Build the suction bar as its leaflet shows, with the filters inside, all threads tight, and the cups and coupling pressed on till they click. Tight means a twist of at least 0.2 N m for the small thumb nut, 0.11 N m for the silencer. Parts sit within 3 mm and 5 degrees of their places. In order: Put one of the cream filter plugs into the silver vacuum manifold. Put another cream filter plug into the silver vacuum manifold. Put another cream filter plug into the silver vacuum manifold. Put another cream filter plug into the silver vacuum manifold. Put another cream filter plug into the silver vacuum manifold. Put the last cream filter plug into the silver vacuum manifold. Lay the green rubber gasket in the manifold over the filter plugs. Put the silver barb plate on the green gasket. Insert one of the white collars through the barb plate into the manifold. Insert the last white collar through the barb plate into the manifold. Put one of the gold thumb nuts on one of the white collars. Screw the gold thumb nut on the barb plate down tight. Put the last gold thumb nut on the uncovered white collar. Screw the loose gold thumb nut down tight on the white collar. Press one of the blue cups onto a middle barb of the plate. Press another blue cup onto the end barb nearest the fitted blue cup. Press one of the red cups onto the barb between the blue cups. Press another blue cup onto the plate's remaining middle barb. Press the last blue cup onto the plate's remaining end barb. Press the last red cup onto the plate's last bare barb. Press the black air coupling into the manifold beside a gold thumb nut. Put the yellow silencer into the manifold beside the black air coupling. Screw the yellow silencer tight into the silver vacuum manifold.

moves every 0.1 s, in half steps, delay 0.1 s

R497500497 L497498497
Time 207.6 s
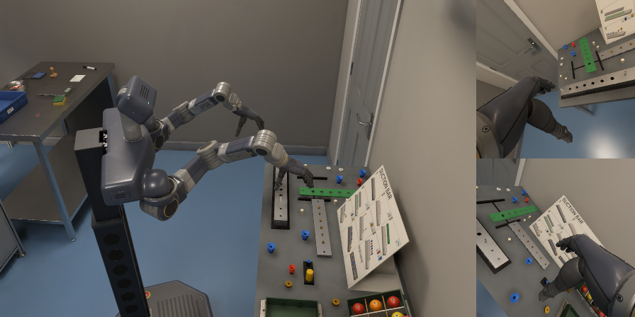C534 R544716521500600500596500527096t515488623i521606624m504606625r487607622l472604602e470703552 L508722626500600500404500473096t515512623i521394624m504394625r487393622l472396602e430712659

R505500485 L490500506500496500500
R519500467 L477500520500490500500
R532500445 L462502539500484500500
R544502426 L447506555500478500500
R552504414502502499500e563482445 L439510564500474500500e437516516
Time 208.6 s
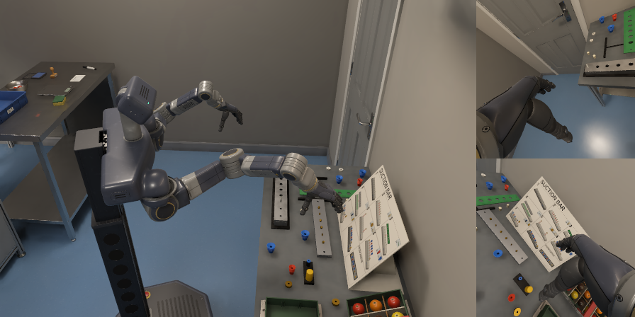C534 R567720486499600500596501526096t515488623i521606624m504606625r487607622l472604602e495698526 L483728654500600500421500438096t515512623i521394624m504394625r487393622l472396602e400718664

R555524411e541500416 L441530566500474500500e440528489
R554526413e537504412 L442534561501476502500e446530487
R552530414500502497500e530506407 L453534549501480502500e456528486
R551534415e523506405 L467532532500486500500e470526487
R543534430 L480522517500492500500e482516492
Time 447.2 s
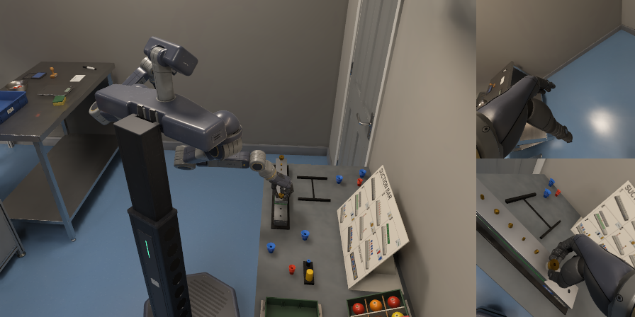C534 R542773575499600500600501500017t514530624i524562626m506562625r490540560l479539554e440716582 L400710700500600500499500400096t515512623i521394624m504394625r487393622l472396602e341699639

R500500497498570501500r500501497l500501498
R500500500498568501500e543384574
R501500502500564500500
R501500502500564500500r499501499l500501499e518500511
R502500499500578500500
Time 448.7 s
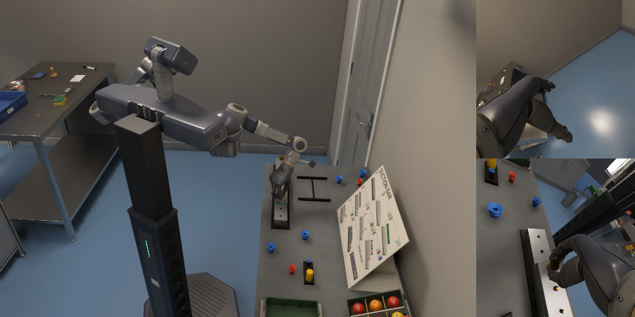C534 R542773576499600500416500446017t513530624i524562626m506562625r490542556l478542551e498690607 L400710700500600500499500400096t515512623i521394624m504394625r487393622l472396602e341699638

R503500495500604500500e580478482
R503500495501572502500
hold
R503500495502506499500
Rt506513496i498490497r500501500
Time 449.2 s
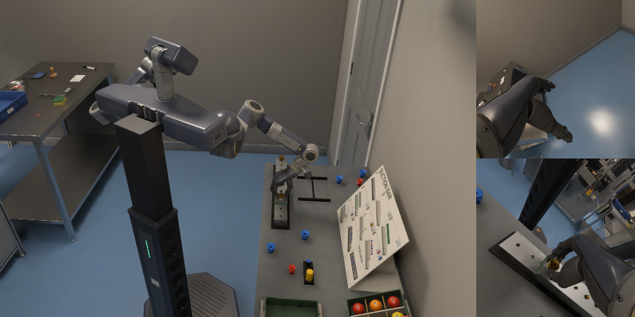C534 R542773576499600501400499495017t513530624i524562626m506563625r490542556l478542551e509687604 L400710700500600500499500400096t515512623i521394624m504394625r487393622l472396602e341699638

Rt505511498i499491498m500494498
Rt502505499i499496499m500497499
R503500495t499500500i500501500m500501500r500499500
Rt500498500i500502500m500502500
R502500496500496500500t500497500i500503500m500503500
R502500496500462500500t500496500i500503500m500503500
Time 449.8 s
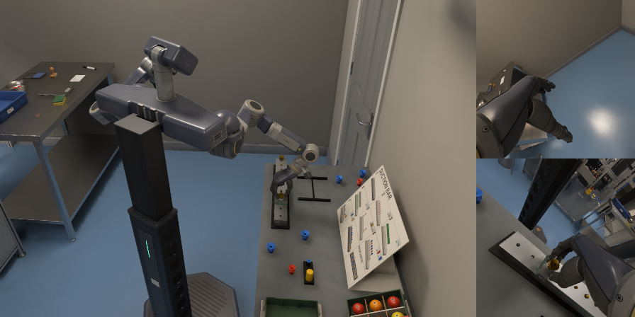C534 R543773575500600501400500495022t513529624i524565626m506565626r490542556l478542551e509687604 L400710700500600500499500400096t515512623i521394624m504394625r487393622l472396602e341699638

R502500499502422499500t501495500i499507499m500506499r500500503l500499503e445520513
R500500500502400499500i499505499m500505499r500499503e424518516
R497500500500394500500r500499507l501498506
R497500500500394500500m500501500l500499503e400520508
R499500498500394497500m500499500l500500503
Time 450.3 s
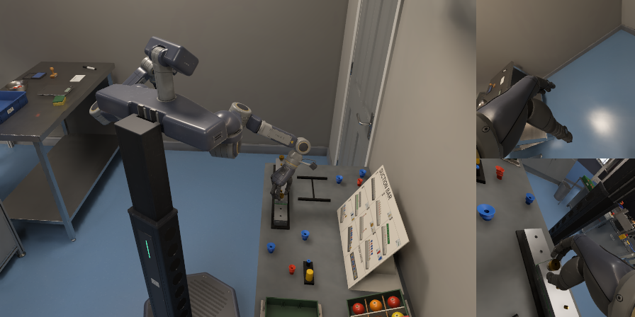C534 R543773575499600501434500425033t514524624i523571625m506572625r490540561l478540556e487692607 L400710700500600500499500400096t515512623i521394624m504394625r487393622l472396602e341699638

R500500497502394499500r500500502l500500502e391514492
R500500497500394500500t501499500r500500502
R499500498500396500500r500500502e395510475
R497500497499396498500l501500501
R499500498500400497500e413496467
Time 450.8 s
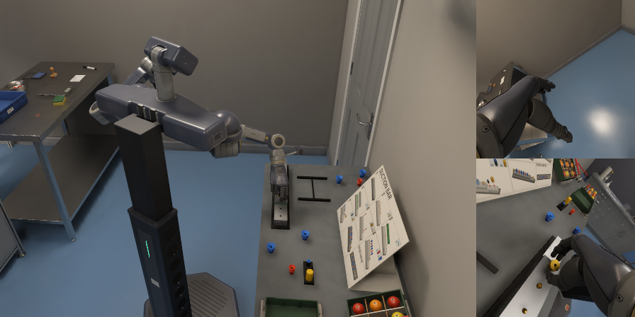C534 R543773576499600501529501404034t515523624i523571625m506571625r490540565l478540558e458695602 L400710700500600500499500400096t515512623i521394624m504394625r487393622l472396602e341699638

R500502497502404499500l500499501
R500502497503414500500l500499501
R499500496500428500500
R499500496500436500500e470524478
R500500494500438500500
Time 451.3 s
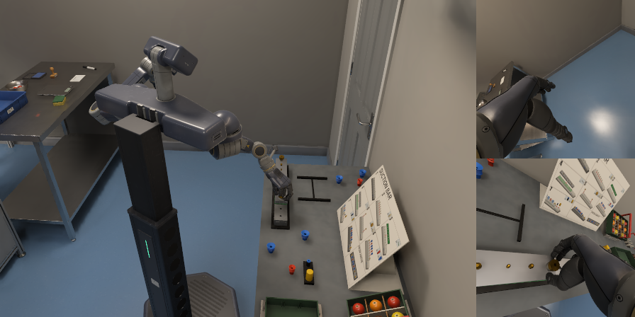C534 R542773576499600500589501455034t515522624i523571625m506571625r490540566l479539560e447694597 L400710700500600500499500400096t515512623i521394624m504394625r487393622l472396602e341699639

R500500494502434499500e460604434
R499500496502430499500
R502498499502434499500
R503498500503462500500
R500500500501488502500
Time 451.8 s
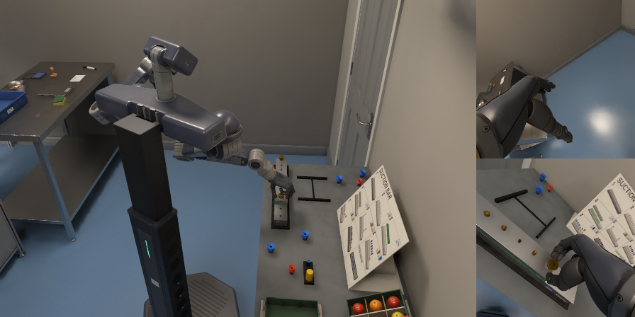C534 R543773575500600500599500513034t515522624i523571625m506571625r490540566l479539560e441720578 L400710699500600500499500400096t515512623i521394624m504394625r487393622l472396602e341699638

hold
hold
hold
hold
hold
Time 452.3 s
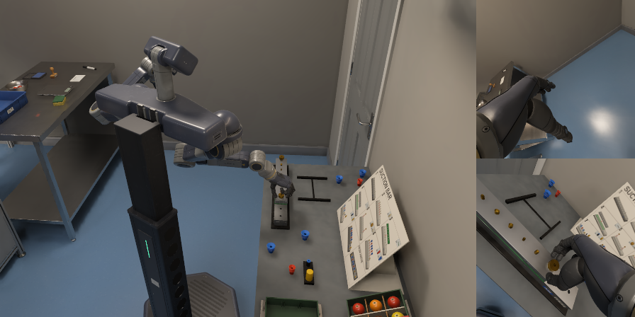C534 R542773576500600500599500515034t515522624i523571625m506571625r490540566l479539560e441721578 L400710700500600500499500400096t515512623i521394624m504394625r487393622l472396602e341699638

R500500494
hold
hold
hold
Rt500504500i500495500m500496500
Rt500511500i500488500m500489500
